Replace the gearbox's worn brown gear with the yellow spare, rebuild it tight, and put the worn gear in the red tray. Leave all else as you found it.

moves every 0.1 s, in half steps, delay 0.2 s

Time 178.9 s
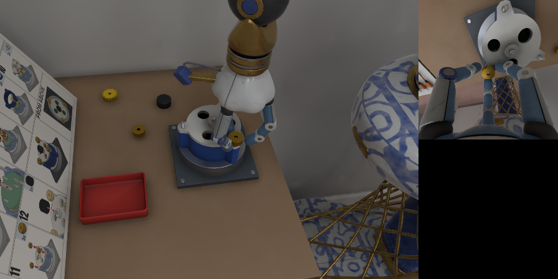C549 R515621354500600499569501572030t500477646i520512647m480511647e565494340

R500500500500608498500
R500500500502564500500t500504501m505497500
R500500500500522500500t500504500i500500499m500499499
Rt500501500i497499499m503497499
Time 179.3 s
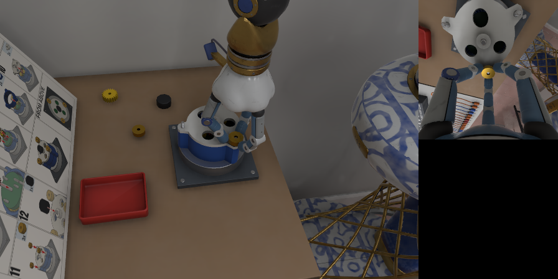C549 R515621354500600500600500504023t500480646i517510647m483510647e566498332

Rt500505497i490495495m509494495
R500500500t500510494i483491491m516490491
Rt500514493i481489489m520488488
Rm519489489
R500500502t500508496i487493493m513492493
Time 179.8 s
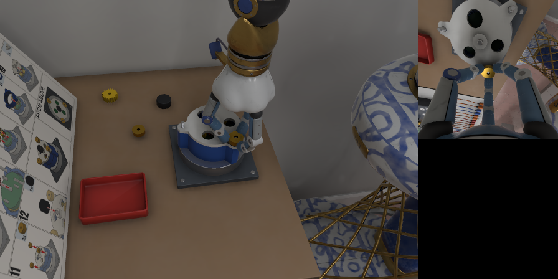C549 R515621354500600500600500495019t500483646i516509646m485510647e566498331

hold
Rt500509496i486493493m514492493
Rt500511495i484492492m516491491
Rt500512494i483491491m518490490
R500500500502474500500
R500500500502426502500t500511495i484491492m517490491
R498500502500394502500t500509496i488492494m514493493
R498500502500386500500t500510496i487491493m515492492
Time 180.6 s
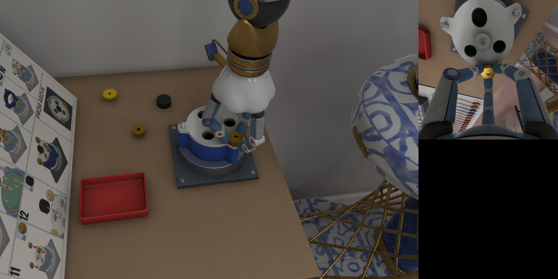C549 R515621354500600500599500512019t500483646i515509646m485509647e566498331

R498500500500384500500m516492492
R500500500500386500500
R500500500500386500500
R500500500500384500500t500511495i488491493m516493492
